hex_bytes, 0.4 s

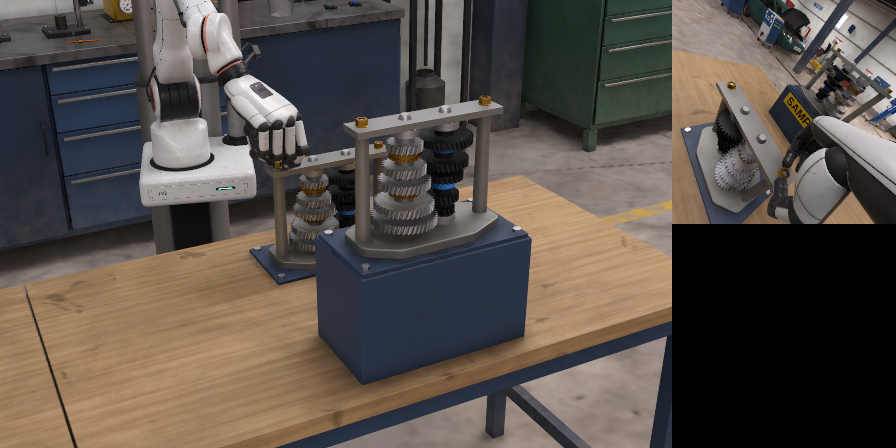R -133 656 1668, 1 100 0, 82 0 -57, 9, tips 26 44 155, 25 86 157, 9 64 101, -14 58 91, -30 57 82. Base. Camera 1676, -1 43 91, 100 2 0

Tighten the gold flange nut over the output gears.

800800800800800800FEB7348698018B67AA802800800800800800800800800800800800800
